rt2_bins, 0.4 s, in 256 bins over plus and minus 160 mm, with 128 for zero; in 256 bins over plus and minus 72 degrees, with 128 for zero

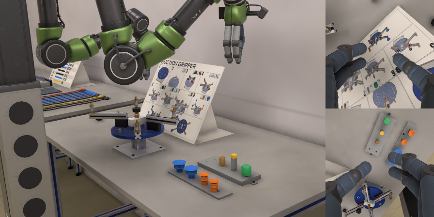R 423 -349 346, 0 1 -100, -82 -57 0, 23, tips 0 -20 145, 12 20 147, -12 20 146. L 454 263 217, 0 1 -100, 71 71 0, 36, tips 0 27 145, 12 -26 147, -12 -26 147. Base. Camera -291 -1205 490, 47 85 -25, 87 -50 -5

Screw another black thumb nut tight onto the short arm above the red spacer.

0 128 129 128 128 128 128 208 128 128 128 128 128 128 128 128 128 128 129 128 128 128 128 181 128 128 128 128 128 128 128 128 128 67 190 117
